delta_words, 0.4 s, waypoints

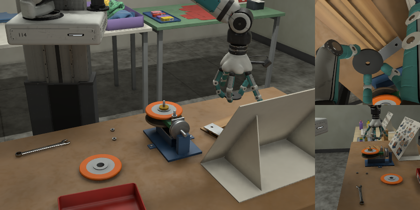R 259 533 1151, -1 100 0, -87 -1 -50, 52, tips 0 -34 147, 100 -33 140, 21 28 146, -19 27 146, -90 -29 145. Camera 664, 0 45 89, 100 -1 0

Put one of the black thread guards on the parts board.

R right 8 down 61 near 1 cw 8 tipright 1 close 15t500509497i501500499m496493498r502493498l501500500
